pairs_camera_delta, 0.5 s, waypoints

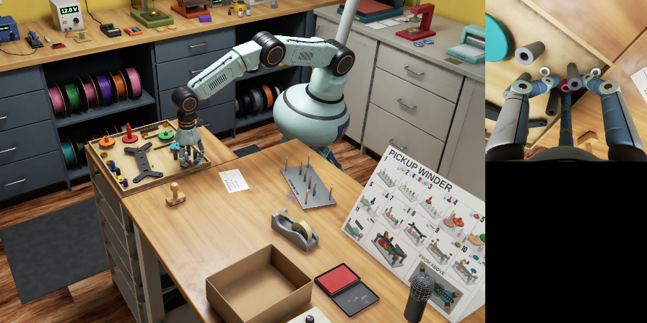R -196 -2 1781, 0 82 57, 58 46 -67, 26, tips 0 -21 147, 18 10 146, -18 11 146. Base. Camera 1824, 1 -83 -56

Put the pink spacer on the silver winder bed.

position x=+0 y=+0 z=+0 rotation rx=-0.6 ry=-0.1 rz=+0.1 grip=-10 thumb thumb_x=+0 thumb_y=+7 thumb_z=+0 index index_x=-5 index_y=-3 index_z=+0 middle middle_x=+5 middle_y=-3 middle_z=+0
